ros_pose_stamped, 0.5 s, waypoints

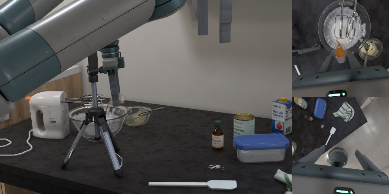R 665 27 461, 0 0 -100, 0 -100 0, 128. L 520 611 153, 7 -2 -100, 27 96 0, 52. Camera 250 -1012 620, 22 94 -27, 97 -24 -4
right_pose: {position: {x: 0.6650, y: 0.0272, z: 0.4612}, orientation: {x: 1.000, y: 0.001, z: -0.001, w: 0.001}}
right_gripper: {position: 0.1280}
left_pose: {position: {x: 0.5197, y: 0.6106, z: 0.1533}, orientation: {x: 0.134, y: 0.990, z: -0.007, w: 0.036}}
left_gripper: {position: 0.0517}

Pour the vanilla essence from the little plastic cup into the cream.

right_pose: {position: {x: 0.6651, y: 0.0273, z: 0.4612}, orientation: {x: 1.000, y: 0.001, z: 0.000, w: 0.000}}
left_pose: {position: {x: 0.5179, y: 0.6118, z: 0.1565}, orientation: {x: 0.127, y: 0.987, z: -0.013, w: 0.096}}
left_gripper: {position: 0.0498}
